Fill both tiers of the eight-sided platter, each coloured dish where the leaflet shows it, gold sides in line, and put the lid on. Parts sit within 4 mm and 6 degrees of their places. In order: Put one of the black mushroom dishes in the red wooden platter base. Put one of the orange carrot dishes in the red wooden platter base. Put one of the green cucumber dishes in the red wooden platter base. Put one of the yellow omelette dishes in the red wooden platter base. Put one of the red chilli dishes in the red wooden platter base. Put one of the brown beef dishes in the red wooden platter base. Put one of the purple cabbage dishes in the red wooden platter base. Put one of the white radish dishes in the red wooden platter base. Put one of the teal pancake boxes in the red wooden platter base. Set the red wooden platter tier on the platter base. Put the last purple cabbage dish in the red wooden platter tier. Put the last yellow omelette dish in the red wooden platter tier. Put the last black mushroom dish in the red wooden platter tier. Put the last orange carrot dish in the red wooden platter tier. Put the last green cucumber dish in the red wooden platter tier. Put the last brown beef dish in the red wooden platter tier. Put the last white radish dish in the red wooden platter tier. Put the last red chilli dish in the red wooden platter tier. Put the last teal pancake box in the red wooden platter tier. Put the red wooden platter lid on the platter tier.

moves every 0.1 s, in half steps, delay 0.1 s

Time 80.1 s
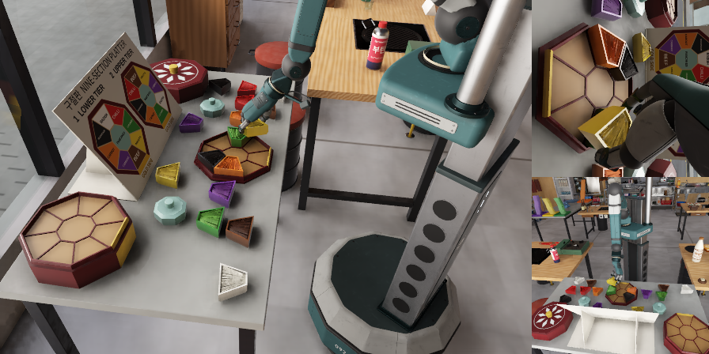C542 R494680505488588546417517447038t515511624i516583626m506545565e543541498

R503504490
hold
Rt501506500i499494499
hold
R501508498502498504500
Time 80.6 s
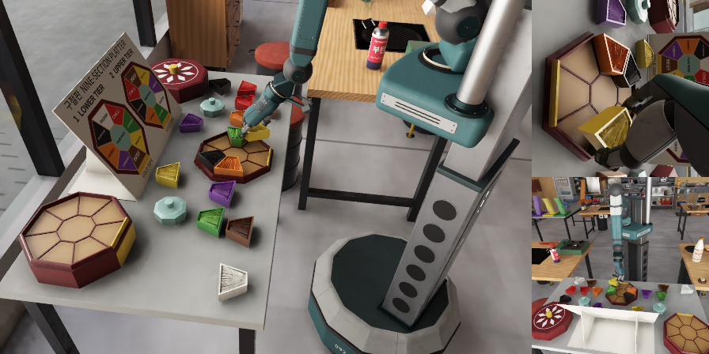C542 R494681503488588546418516446038t516511624i515583625m506545565e542542496

R504516498504496508500
R504524498502496507500
R503528500501498506500
R500530500
R500528500
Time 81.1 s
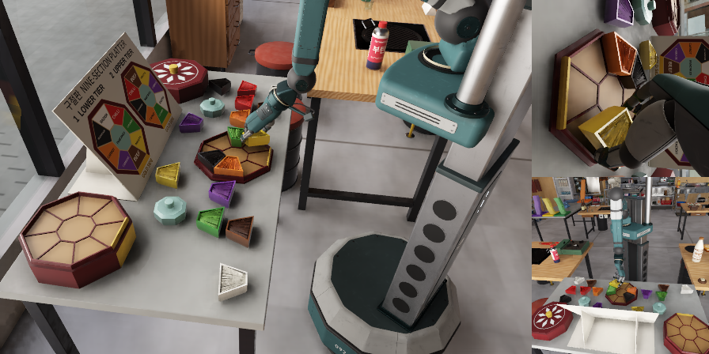C542 R495687503482587547418513444038t516511624i514583625m506545565e538549496

R500524500500500500500
R503522500t499505500i501495500
R500512500t500502500i501498500
R500504500t500499500i500501500
Rt501497500i500503500
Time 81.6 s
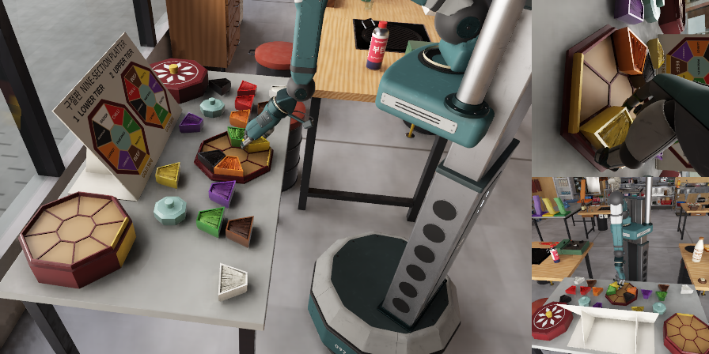C542 R494692503482587547418513444039t516510624i515583625m506545565e536553496

Rt500495500i499505500
Rt500495500i500505500m500499504
Rm500499507
Rt499499500m500499507
Rm500500505
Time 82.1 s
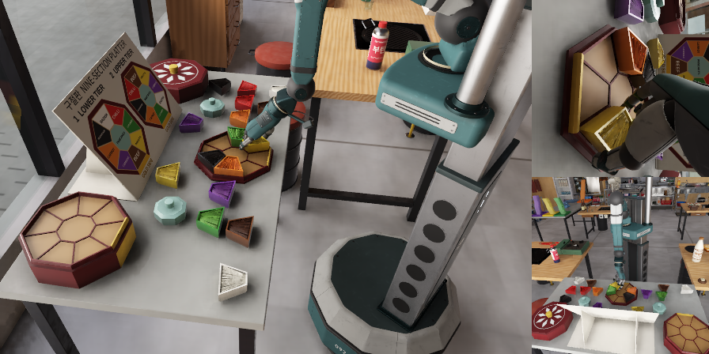C542 R495692503482587547418513444047t516505624i515589625m506544570e536553496

Rm500500503
hold
hold
R500482500m500500501
R502462501
R502442507500502500500
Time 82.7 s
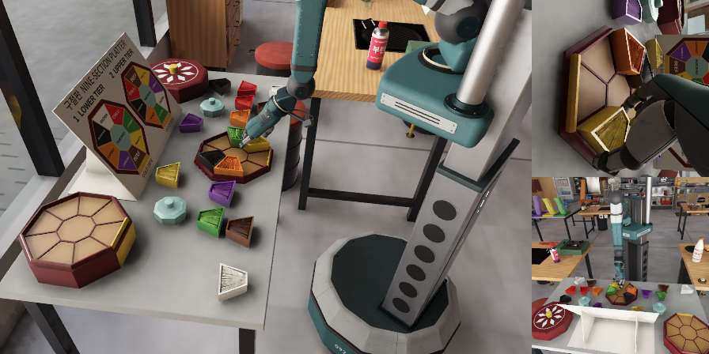C542 R494689503482587547418513444046t515505624i515589625m506543574e536552496

R506432518500504500500
R514430537500510500500
R525438558500514500500
R539460582501520498500
R553482601501526498500
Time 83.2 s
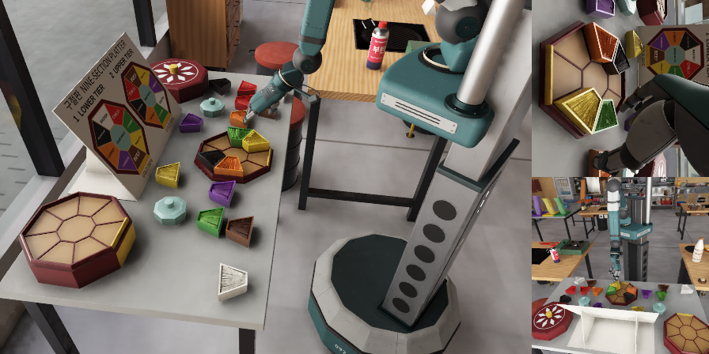C542 R499673512486587548414513451046t515505624i515589625m506544574e546537500

R567496618500534500500
R584500629500538500500t500496500i500504500
R601500634501542498500
R613500634501544498500
R624502627501546498500
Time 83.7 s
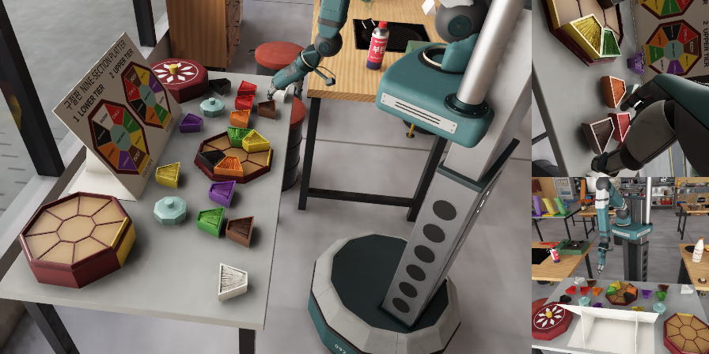C542 R523672545504587549402513485052t515502624i515593625m506544574e557533522

R631502617501546498500
R636500608503546500500
R641500602503546500500
R644500592501546498500
R649500583501548498500
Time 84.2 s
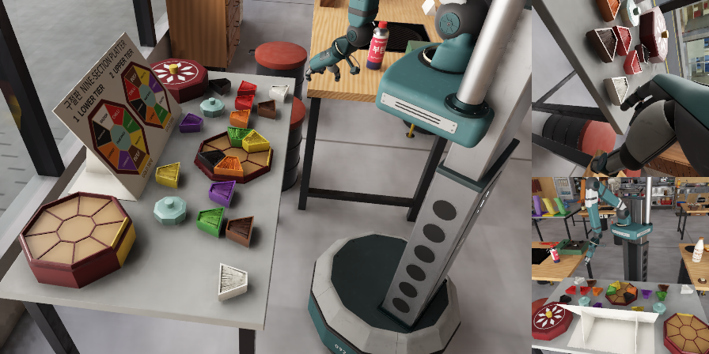C542 R554672569522587545403513522052t515501624i515593625m506544574e570533538

R652498575501548498500
R654500569500548497500
R656502561500546497500
R660504553501546498500
R664502544501548498500
